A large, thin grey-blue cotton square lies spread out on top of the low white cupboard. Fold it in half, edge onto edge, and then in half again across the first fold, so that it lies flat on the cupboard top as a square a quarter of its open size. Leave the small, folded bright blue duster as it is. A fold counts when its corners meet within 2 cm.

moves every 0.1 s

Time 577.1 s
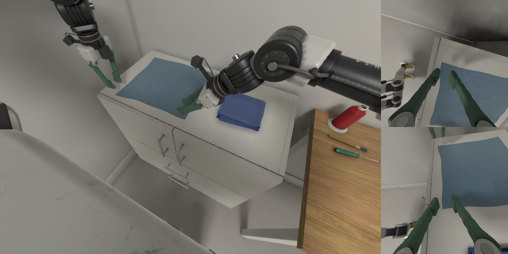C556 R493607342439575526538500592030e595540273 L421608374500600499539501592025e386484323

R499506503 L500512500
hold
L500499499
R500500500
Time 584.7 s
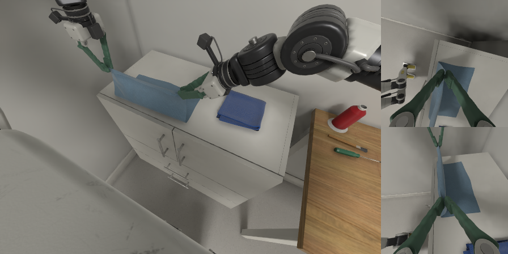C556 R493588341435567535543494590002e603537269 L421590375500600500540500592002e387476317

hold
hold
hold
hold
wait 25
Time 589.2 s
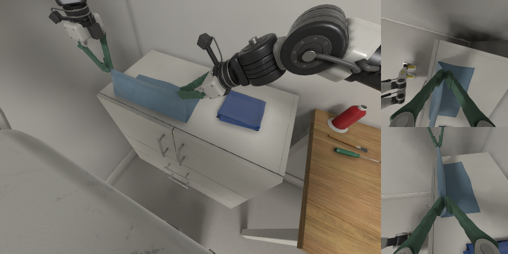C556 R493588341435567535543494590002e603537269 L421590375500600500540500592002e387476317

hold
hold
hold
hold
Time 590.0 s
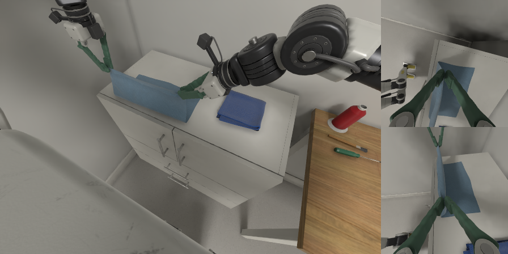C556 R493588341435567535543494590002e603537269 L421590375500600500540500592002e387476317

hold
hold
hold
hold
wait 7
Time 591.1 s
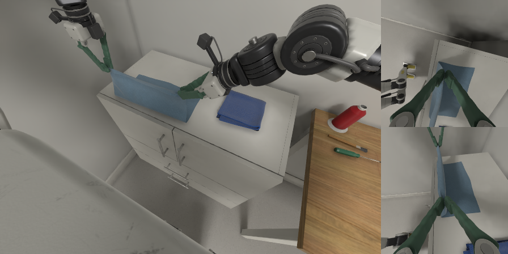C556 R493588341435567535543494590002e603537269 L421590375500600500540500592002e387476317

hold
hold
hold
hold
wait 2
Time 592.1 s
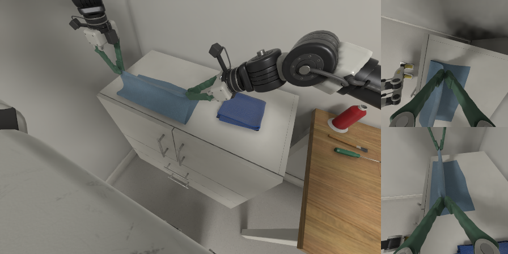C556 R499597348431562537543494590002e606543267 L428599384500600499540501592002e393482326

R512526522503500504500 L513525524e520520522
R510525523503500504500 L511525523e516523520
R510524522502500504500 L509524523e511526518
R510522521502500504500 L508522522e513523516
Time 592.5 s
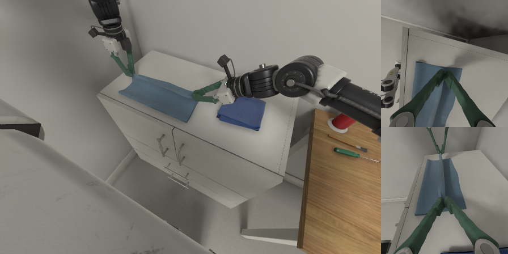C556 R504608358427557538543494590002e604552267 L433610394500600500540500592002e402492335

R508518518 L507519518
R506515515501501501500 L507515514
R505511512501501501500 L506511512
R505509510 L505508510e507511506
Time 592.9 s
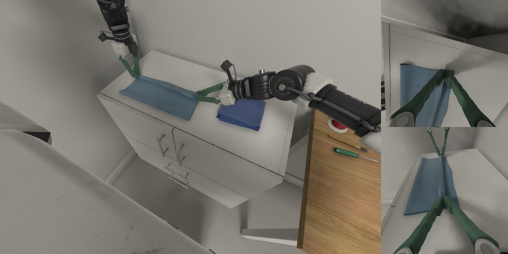C556 R507614365426554539543494590002e600556268 L436617401500600500540500592002e408499340

R503504506 L503504506e502509504
L500502501500500500500e500503501
R500499500
L500499500
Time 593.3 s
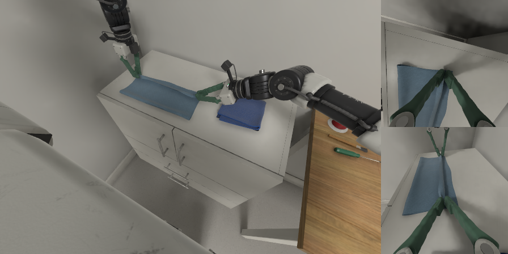C556 R507614366426554539543494590002e599556268 L436617401500600500540500592002e409501341

hold
hold
hold
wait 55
R500500499500500500517 L500500499500500500517
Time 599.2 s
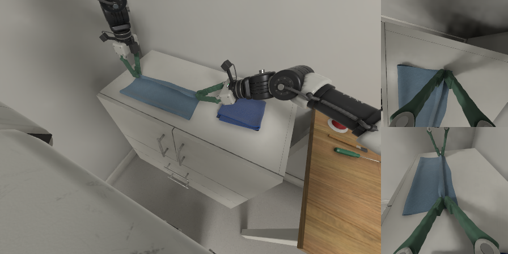C556 R507614366426554539543494590002e599556268 L436617402500600500540500592002e409500341

R498499495 L498500494
R496499491500500500530 L496499491500500500530
R497499494 L497498494
R500498501 L500498501
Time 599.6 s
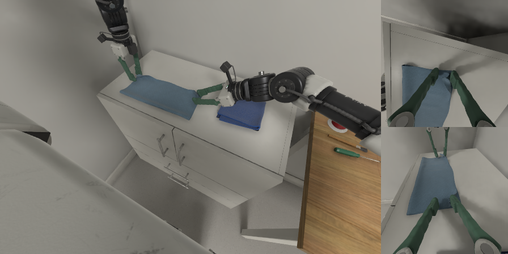C556 R506614363426554540543493590032e601557267 L435616399500600500540500592032e406499340

R506498514 L506498514
R510496523 L510496523
R508490520 L509491520e518506506
R505484511 L505484511e506502502
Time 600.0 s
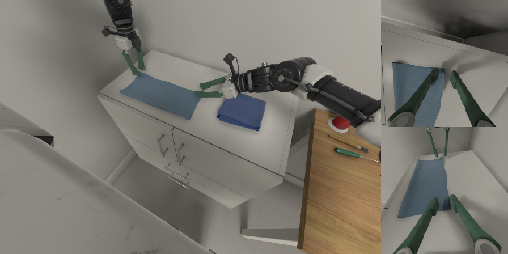C556 R509611371426554539543494590032e596553270 L438613407500600500540500592032e413501342

R502478503500501499500 L501477503501502500500
R500475499499502499500 L500475498501505500500
R499483497498504499500 L503482496502510499500
R498492496498506499500 L507491495502516499500
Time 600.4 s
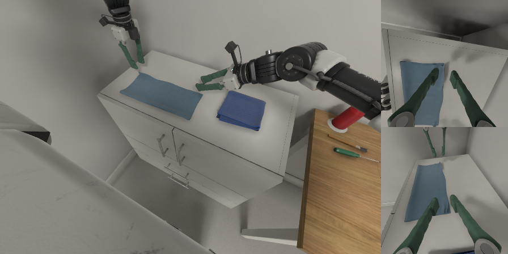C556 R510603371428556542547495588032e598548271 L439605406501600502550497587032e412497340

R496496494497506498500 L511496493502518499500e490495495
R496497493497506498500 L515496490503518498500e487497496
R496497492497506498500 L518496488503518498500e490494495
R495497491497506498500 L521496487503518498500
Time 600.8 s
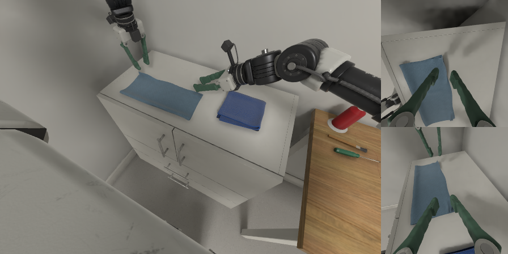C556 R508601367434560545555497584032e601548269 L446603402505600506572493569032e408494338

R495498490497506498500 L524497485503518499500
R495499490497506498500 L525498485503518498500e493500498
R494499489497506499500 L526498484502518498500e493502499
R494499490497506499500 L525499484502518498500
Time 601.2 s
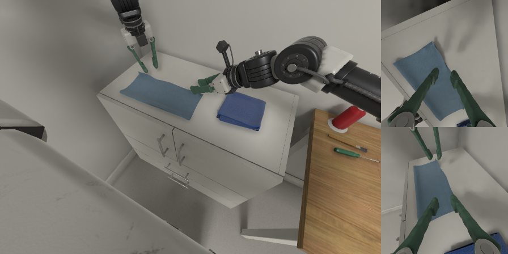C556 R505600363440563549563499578032e602547269 L457602395509599508588488546032e406493337

R494499490497506498500 L526499485503518498500
R495499490497507498500 L525499484503518498500e497500499
R495500490497507498500 L522499485503518498500e496504501
R494500491497506498500 L520500487503518499500e498503501
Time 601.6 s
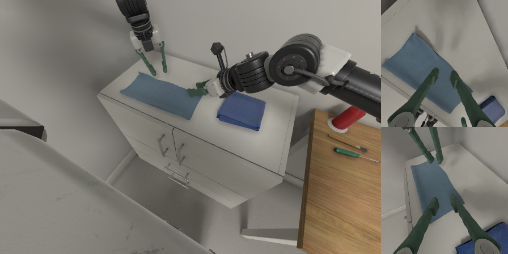C556 R503600358447567552570501571032e601546269 L468602388514599510597485520032e405493337

R495501492498506498500 L520501488504518499500e502499500
R496502491498507499497 L520502487505517500500e502497499
R496502491498507499500 L520501487505517500500e500504502
R495503492499507499500 L520502487505518500500e499506503
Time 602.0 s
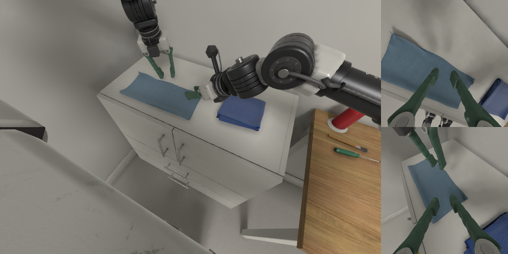C556 R501601355454569555577501563029e599546270 L477602383517598514598484492032e406493337

R495504492499507499500 L519504488505518499500
R495504491498507499500 L520504488505517499500
R496504491498507498500 L520504488506517500500e504502502
R496504492498507498500 L520504487506518500500e502508504
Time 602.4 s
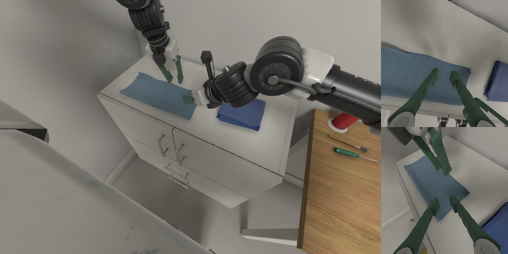C556 R499603351461572558584501555029e596546272 L485604377521596517592486464032e408494338

R496505492498507499500 L519505487505518500500e503507504
R495505492499507499500 L519504488505517499500e505504503
R495505491499507499500 L520504487505517499500e503508504
R496505491499507499500 L520504487506518500500e504510505
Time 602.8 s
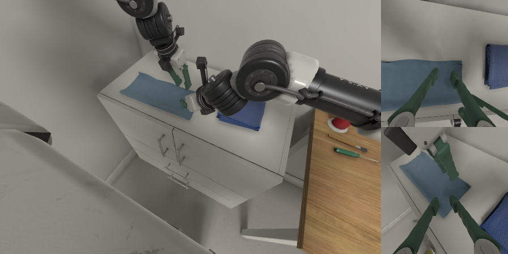C556 R497605347468573560589501545029e592546274 L494606371526595518579490440032e410496340

R496506491499507499500 L519506487506517501500e507511506
R496506492499507499500 L520505488507517500500e507512506
R495506492499507499500 L520506488507517500500e506513506
R496506492499507499500 L518506489506516501500e506514506
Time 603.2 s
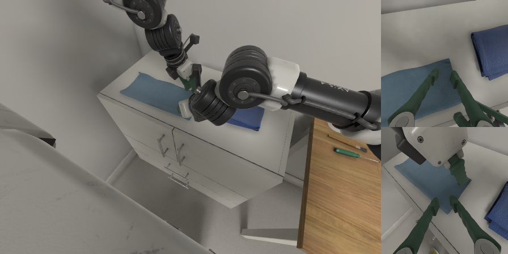C556 R495607343475574562593501536029e586547275 L503609366530593521561498421032e413502342

R497504495500504499500 L510504493504510500500e503512504
L503501497
hold
L500500500
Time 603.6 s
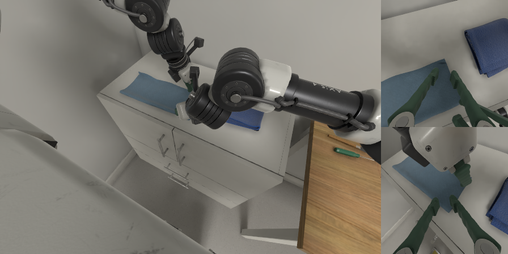C556 R495608343477574563594500533029e584547276 L504609365531593521556500417032e414504343

R501501501 L500502501
R503508505 L502508505
R506515509 L505515509
R505516507 L505516510
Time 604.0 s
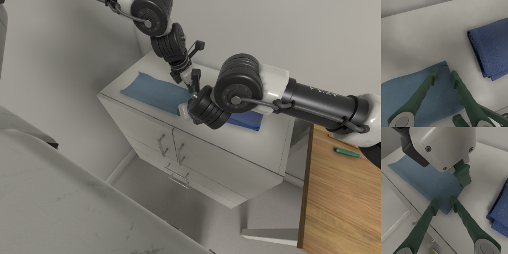C556 R496612345478574563594500533029e585549275 L506613367531593521556500417032e416506344

R502513503 L505513508e505513504
R500510500e500503499 L504509507e502516505
R500509499e500502499 L502509505e501515504
R500506500 L502506505e502508502
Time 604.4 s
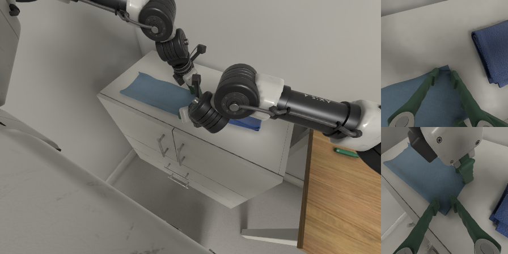C556 R497617345478574563594500533029e585551275 L508617370531593521556500417032e417512346

R501506500 L501506503e502505501
Le502504501
R500504500
hold
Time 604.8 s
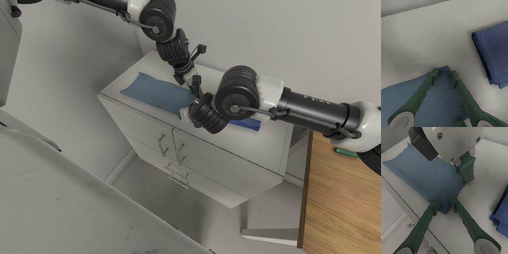C556 R497617346477574564594500533029e586551275 L508617371532592521556500417032e417513346

L499505501
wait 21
R498504499499500500492 L498505503500500501493
R496503499499500500490 L497504505500500501490
R495503498499500500490 L496504506500499501490
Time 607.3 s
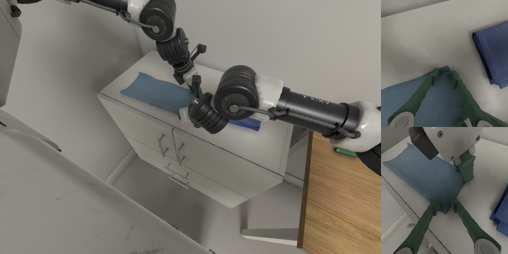C556 R496617346478574564594500533026e585551275 L507617371531593521556500417032e417513346

R495503498499500500490 L496504506500499500490
R495503498499500500491 L496504505
R495503497500499500492 L496505505500500500490
R495503497500499500495 L497504505500500500490
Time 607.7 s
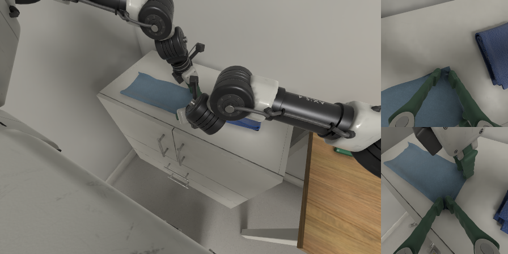C556 R494617345478574564594500533006e584552275 L506618373531593521557499418022e416513346

R495502498 L496504505501500501490
L497503505501500501490
R498500499 L499500503500500500494
R499496499 L499497501500500500494
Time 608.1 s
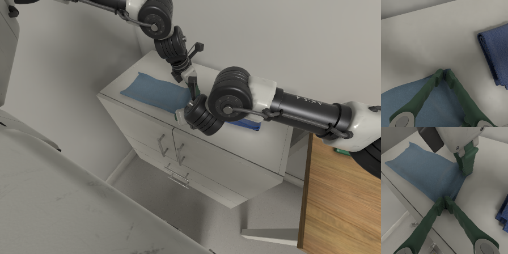C556 R493617344477574563594500533001e583552276 L505618374531593521556500417005e416513346

R499493499 L499494500
L500494500
R499498500
hold
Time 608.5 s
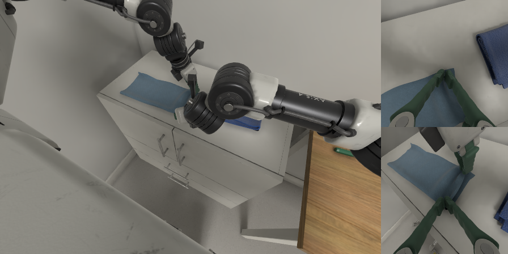C556 R493615344477574563594500534001e583551276 L505616374531593521556500417002e415511346

R500500500
hold
hold
hold
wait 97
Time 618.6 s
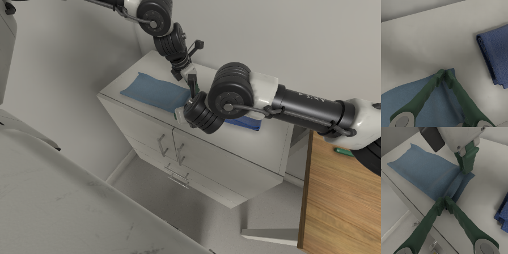C556 R493615344477574563594500534001e583551276 L505616374531593521556500417002e415511345

R501500502 L501500502
R502500504 L502500504
R502500505 L502501504
R502500504 L502500503500500500510
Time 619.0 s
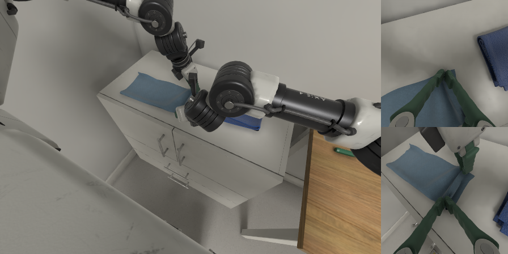C556 R494615346477574563594500534001e583550276 L506616376531593521556500417002e416512346

L502499500
L503497496500500500521
L504497494
L504497494500500500517
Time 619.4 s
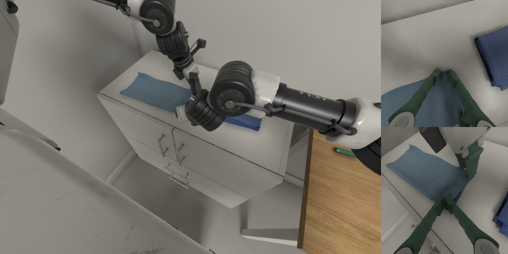C556 R494615346477574563594500534001e583550276 L507615374531593521556500417026e417511346

L504499495
L504500495
hold
hold
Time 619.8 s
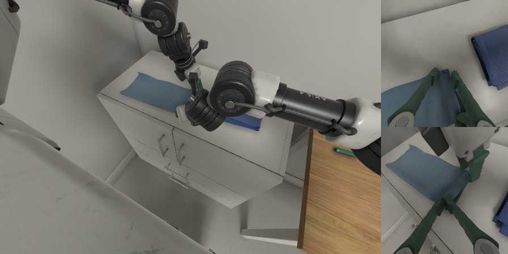C556 R494615346477574563594500534001e583550276 L508615372531593521556500417035e419510346

hold
hold
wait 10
L499500502500493501500
L498501504499487502500e510503502
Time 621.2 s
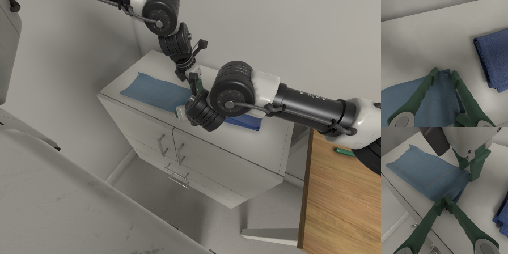C556 R494615346477574563594500534001e583551276 L508615373528593523562500422035e420510346

L499502503499486502500e511509503
L499504502500488502500e509510503
L498506500500493502500e507507502
L500504501e504504501
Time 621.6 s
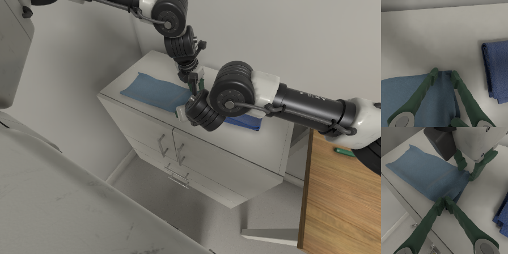C556 R494615346477574563594500533001e583550275 L508616374523594526572501431035e423514347

L500507500
L500507500
hold
L499505500500500500493
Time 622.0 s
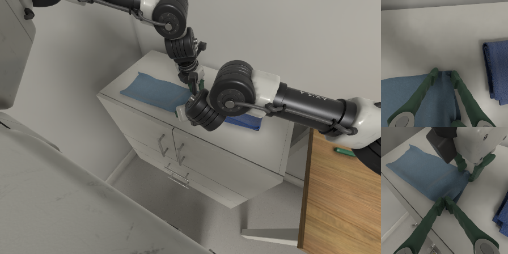C556 R494615346477574563594500534001e583550276 L508617374523594526573501431035e423514347

R500501501 L498506501
L497506502500500500490
L496505503500500501491
L496505503500500501490
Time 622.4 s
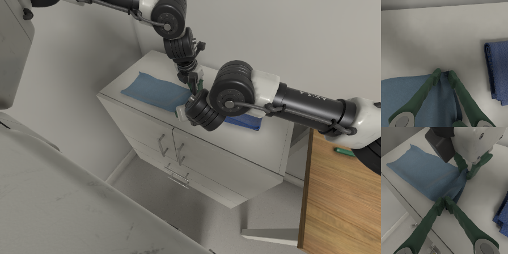C556 R494615346477574563594500534001e583550276 L507617375523594526573502431018e423515347

L496505503
L496505503499500500492
L496505503499500500494
L496504503500500500495
